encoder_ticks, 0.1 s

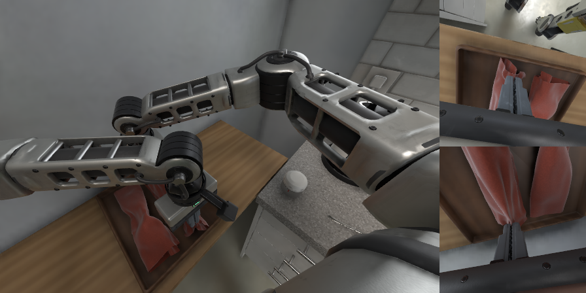R joints 90 8 -102 85 -100 67 58, 474 59 63, 22 15 -96, -39 92 5, 2. L joints 82 8 -95 114 -98 90 -50, 276 -28 61, -3 5 -100, -40 92 5, 2. Torso joints 483. Base. Head -22 45. Camera 115 -31 448, 66 -27 -71, -38 -93 0
3073,2136,889,3019,906,2813,2709,2,2979,2139,971,3343,938,3074,1477,2,483,0,0,2048,1797,2560

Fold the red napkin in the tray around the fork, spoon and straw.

3069,2163,902,3029,921,2801,2690,0,2985,2113,975,3309,963,3094,1468,0,483,0,0,2048,1798,2560
